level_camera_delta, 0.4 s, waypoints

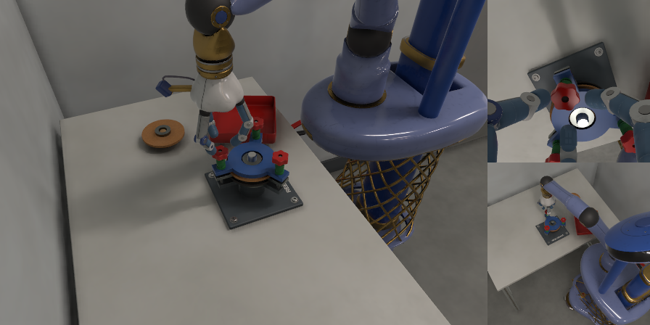R -52 479 569, 0 100 0, 51 0 86, 39, tips 0 -29 146, 23 13 146, -23 13 146. Camera 647, -1 69 73, 100 1 0

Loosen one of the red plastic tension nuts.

R501501496500506500503t500499500i502501501m498501501
